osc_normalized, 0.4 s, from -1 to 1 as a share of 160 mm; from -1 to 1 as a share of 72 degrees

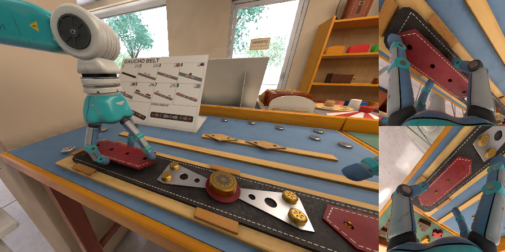R 294 -234 945, 0 0 -100, 99 -17 0, 68, tips 0 -41 123, 96 0 109, 0 41 123, -96 0 108. L 376 223 898, 0 0 -100, 99 -17 0, 53, tips 0 33 123, 89 0 115, 0 -33 124, -90 0 113. Base. Camera 168 18 1058, 91 18 -38, 19 -98 0

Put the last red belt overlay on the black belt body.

[0.000, 0.000, 0.000, 0.000, 0.000, 0.000, -0.08, 0.000, 0.000, 0.000, 0.000, 0.000, 0.000, 0.000, 0.000, 0.000, 0.000, 0.000, 0.000, -0.011, -0.006, -0.022, 0.000, 0.000, 0.000, 0.40, 0.000, 0.000, 0.000, 0.000, 0.000, 0.000, 0.000, 0.000, 0.000, 0.000, 0.000, 0.000, 0.000, 0.000, 0.000]
